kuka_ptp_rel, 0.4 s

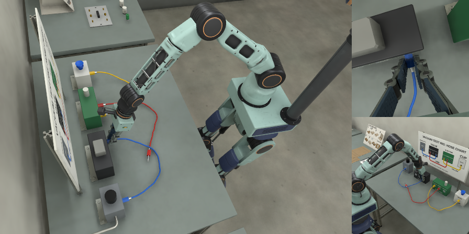R joints 10 50 17 93 -31 22 19, 654 28 68, 32 3 -95, 11 -99 1, 16. Torso joints 416. Camera 642 589 1061, -24 -52 -82, -96 24 13

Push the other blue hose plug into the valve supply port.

PTP_REL {A1 0.00, A2 0.93, A3 0.27, A4 -1.58, A5 0.12, A6 0.81, A7 -0.42}
GRIP(0.0)
